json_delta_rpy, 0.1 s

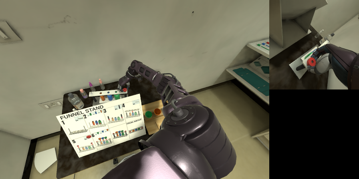R 503 -317 131, 0 1 -100, 35 94 1, 24, tips 13 21 104, 20 57 105, 6 57 104, -8 34 55, -18 33 50. Base. Head -42 52. Camera 107 -54 742, 45 -41 -79, -68 -74 0

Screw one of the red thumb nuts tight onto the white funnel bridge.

{"arm": {"position": {"x": -0.3, "y": -0.8, "z": -0.5}, "rotation": {"roll": 0.0, "pitch": 0.1, "yaw": -9.8}, "grip": 0.06, "thumb": {"thumb_x": 1.0, "thumb_y": 5.0, "thumb_z": -2.5}, "index": {"index_x": 0.0, "index_y": -2.6, "index_z": -1.0}, "middle": {"middle_x": -0.1, "middle_y": -2.7, "middle_z": -1.2}}}
